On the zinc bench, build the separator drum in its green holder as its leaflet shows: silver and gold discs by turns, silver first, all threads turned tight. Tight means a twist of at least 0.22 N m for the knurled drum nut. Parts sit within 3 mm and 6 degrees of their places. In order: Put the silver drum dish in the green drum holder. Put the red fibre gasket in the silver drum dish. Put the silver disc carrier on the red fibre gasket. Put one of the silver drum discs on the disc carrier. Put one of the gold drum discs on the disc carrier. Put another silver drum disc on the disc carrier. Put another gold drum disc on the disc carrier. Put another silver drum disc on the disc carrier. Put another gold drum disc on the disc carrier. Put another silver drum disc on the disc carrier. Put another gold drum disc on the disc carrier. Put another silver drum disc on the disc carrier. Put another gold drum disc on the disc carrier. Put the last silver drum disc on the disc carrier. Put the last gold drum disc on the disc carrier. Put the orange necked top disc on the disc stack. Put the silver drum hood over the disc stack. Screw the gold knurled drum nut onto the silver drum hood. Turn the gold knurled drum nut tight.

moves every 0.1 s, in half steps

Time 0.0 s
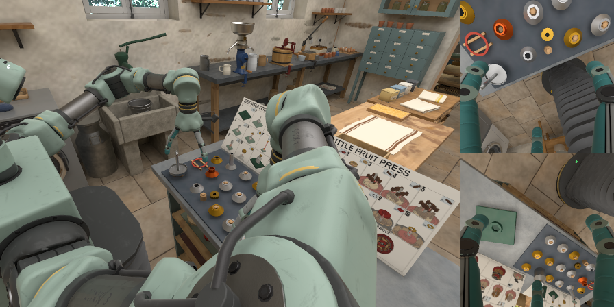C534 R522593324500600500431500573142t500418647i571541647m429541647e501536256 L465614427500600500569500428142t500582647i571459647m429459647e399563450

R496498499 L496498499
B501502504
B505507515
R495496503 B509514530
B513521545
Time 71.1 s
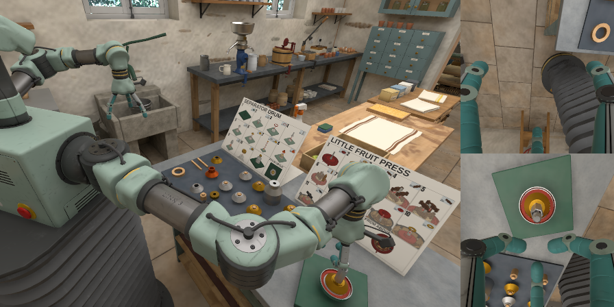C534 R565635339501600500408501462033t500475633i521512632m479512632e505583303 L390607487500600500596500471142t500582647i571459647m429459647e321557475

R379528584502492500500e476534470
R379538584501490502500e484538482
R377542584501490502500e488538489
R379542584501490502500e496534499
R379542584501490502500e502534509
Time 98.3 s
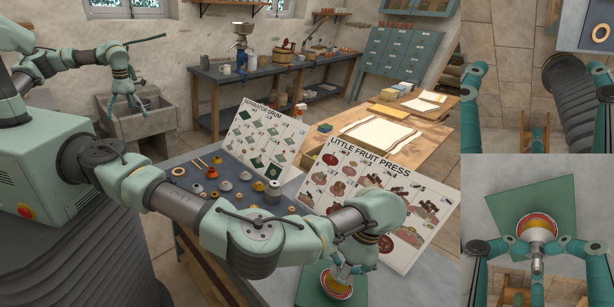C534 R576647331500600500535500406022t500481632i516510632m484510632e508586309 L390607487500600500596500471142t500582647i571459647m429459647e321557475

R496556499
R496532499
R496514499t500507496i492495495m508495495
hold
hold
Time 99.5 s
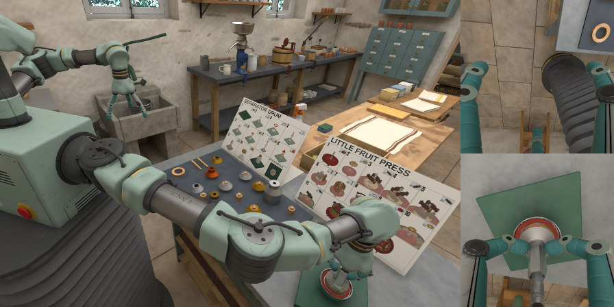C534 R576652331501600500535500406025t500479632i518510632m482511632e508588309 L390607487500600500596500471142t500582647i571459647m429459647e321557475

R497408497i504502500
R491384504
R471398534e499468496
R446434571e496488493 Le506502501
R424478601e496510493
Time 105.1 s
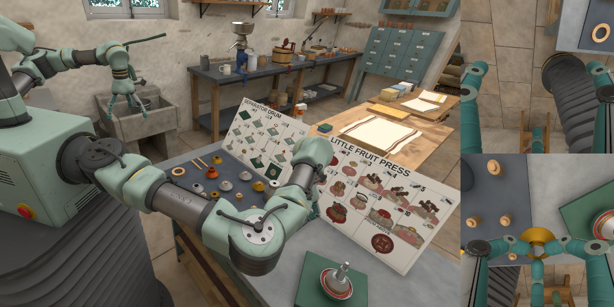C534 R552635365500600500507500400022t500481633i516510632m484510632e509588311 L390607487500600500596500471142t500582647i571459647m429459647e321557475

R580458379498530500500
R580460379500528500500
R580464379498528500500
R578470381499524498500
R574478386499522498500
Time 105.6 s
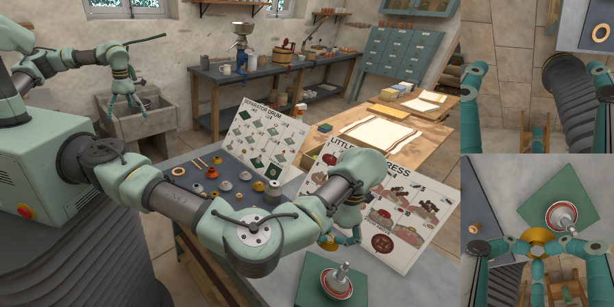C534 R568629342500600500488500401022t500481633i516510632m484510632e508584308 L390607487500600500596500471142t500582647i571459647m429459647e321557475

R562492406e509472514 Le504502501
R543506430500510498500e509478514
R524510459e506488510
Re506498510
hold
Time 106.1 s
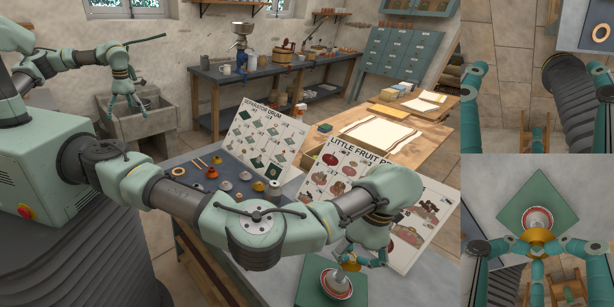C534 R575630331500600501483501402022t500481633i516510632m484510632e508580309 L390607487500600500596500471142t500582647i571459647m429459647e321557475

R499498498498500500500
hold
hold
R498518500
R500540502500502500500
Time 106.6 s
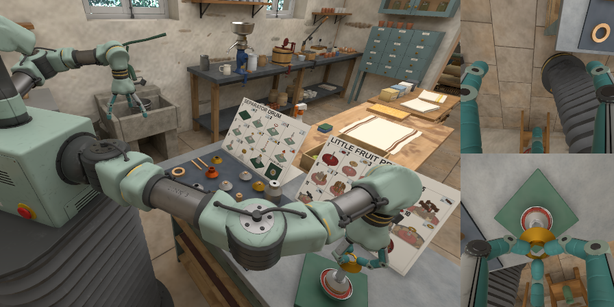C534 R576631331500600500483500402022t500481633i516510632m484510632e509580309 L390607487500600500596500471142t500582647i571459647m429459647e321557475

R500564502
R498576500
R498582500e499536504
R497580497e501538504
R496568499
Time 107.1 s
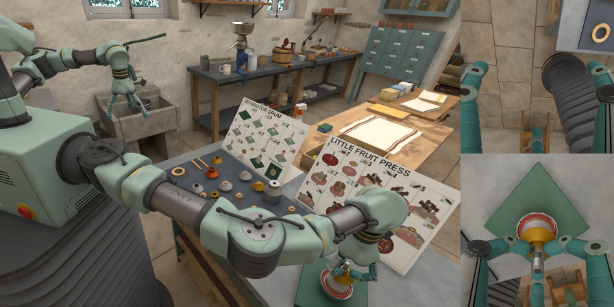C534 R576647331500600499482499402022t500481633i516510632m484510632e509586309 L390607487500600500596500471142t500582647i571459647m429459647e321557475

R496552499
R498530500
R498514500
hold
hold
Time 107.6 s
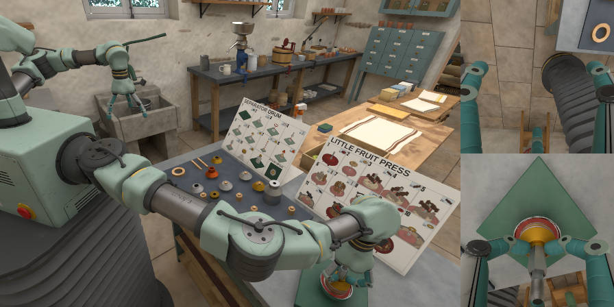C534 R576652331500600500482500402022t500481633i516510632m484510632e509589310 L390607487500600500596500471142t500582647i571459647m429459647e321557475

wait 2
Rt500505497i495497497m506497497
R499494498t500499500i499500500m501500500
R499492498t500498500i501501500m499501500
R499488498t500497500i503501500m497501500
R496470499t500496500i504502500m496502500
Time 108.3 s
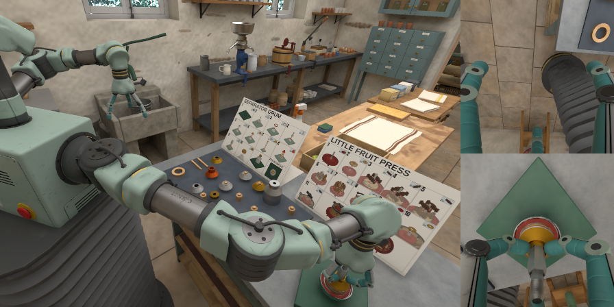C534 R576652331500600500482500402024t500480633i517510632m483511632e509589310 L390607487500600500596500471142t500582647i571459647m429459647e321557475

R496446499t500495500i504502500m496502500
R496412499i503502500
R491386504500502500500t500498500
R475386529e500464498
R453404559500502500500e498478493
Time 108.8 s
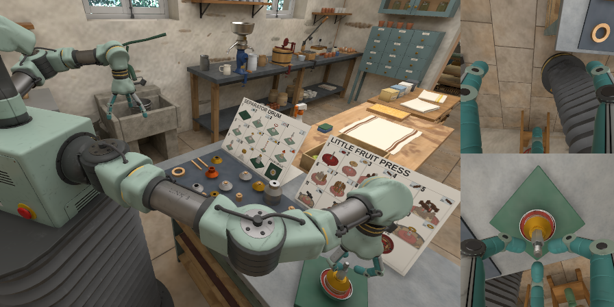C534 R576639331500600500481500402033t500475633i521512632m479512633e508583309 L390607487500600500596500471142t500582647i571459647m429459647e321557475

R432442589500502500500
R417476606500504500500
R409504614
R406520617502504500500
R406530619502504500500e511526521
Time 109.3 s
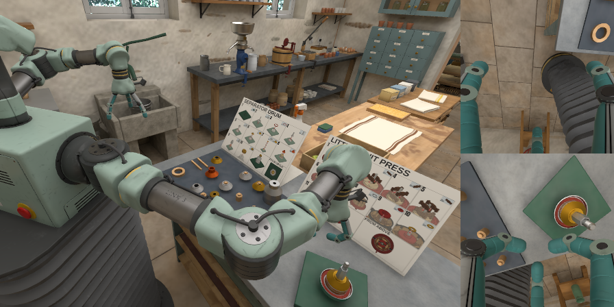C534 R561631352501600499479500402033t500475633i521513632m479513633e507583307 L390607487500600500596500471142t500582647i571459647m429459647e321557475

R408532620502504500500e517524531
R408534620e521522540
R408532618502504500500e525514549
R406532619e528508556
R406532617502504500500e530502565
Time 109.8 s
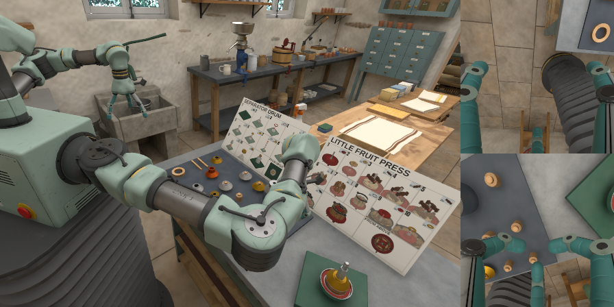C534 R544639376501600500477500403033t500475633i521513632m479513633e511587313 L390607487500600500596500471142t500582647i571459647m429459647e321557475

R406534617502504500500
R408534618501504502500
R408534618501504502500
R408532618502504500500
R408532618502504500500
